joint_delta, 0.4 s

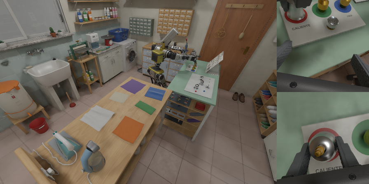R joints 82 35 -86 68 -120 90 97, 593 -311 902, 18 -37 -91, -90 -44 0, 46. L joints 84 5 -92 56 -49 54 116, 519 -142 952, -11 -77 -63, -99 14 0, 110. Torso joints 387. Base. Camera -1332 -1322 1797, 44 64 -63, 83 -56 1

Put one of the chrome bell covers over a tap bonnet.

R504501502501503505497495 B500500500
